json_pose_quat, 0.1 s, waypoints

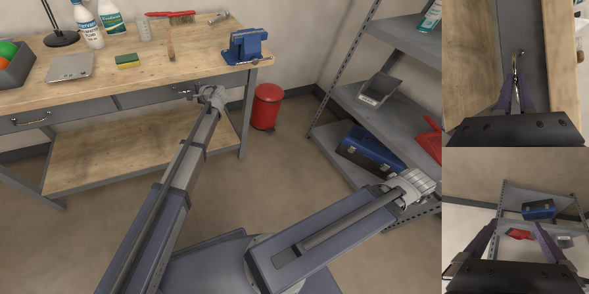R 108 -733 711, 7 -64 -76, 99 10 0, 80. L 803 -126 798, 84 36 -40, 43 -1 90, 11. Camera 31 -26 1348, 58 -20 -79, -32 -95 0
{"right": {"position": [0.108, -0.733, 0.711], "rotation": [0.255, 0.629, 0.697, -0.230], "gripper": 0.080}, "left": {"position": [0.803, -0.126, 0.798], "rotation": [0.257, 0.523, 0.653, 0.483], "gripper": 0.011}}

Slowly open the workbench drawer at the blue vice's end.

{"right": {"rotation": [0.254, 0.630, 0.697, -0.230]}, "left": {"position": [0.798, -0.128, 0.798], "rotation": [0.261, 0.519, 0.653, 0.485], "gripper": 0.006}}
